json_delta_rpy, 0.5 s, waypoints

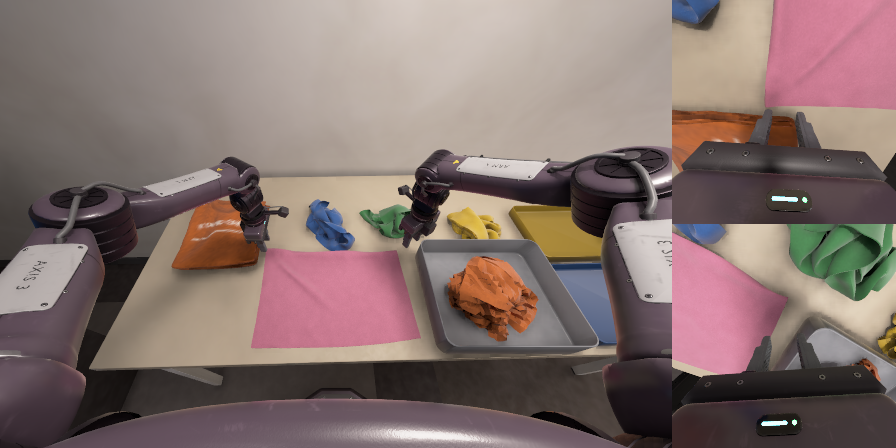R 580 -239 139, 0 0 -100, 57 -82 0, 36. L 591 234 107, 0 0 -100, -100 0 0, 33. Base. Head 0 50. Camera 135 0 757, 64 0 -77, 0 -100 0

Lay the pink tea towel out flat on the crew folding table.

{"right": {"position": {"x": -18.3, "y": 0.1, "z": -2.6}, "rotation": {"roll": 0.0, "pitch": 0.1, "yaw": -6.9}}, "left": {"position": {"x": -23.9, "y": -1.0, "z": 0.1}, "rotation": {"roll": 0.0, "pitch": 0.2, "yaw": -3.9}}, "base": {"forward": -0.2, "left": 0.0, "turn_left": 0.0}}
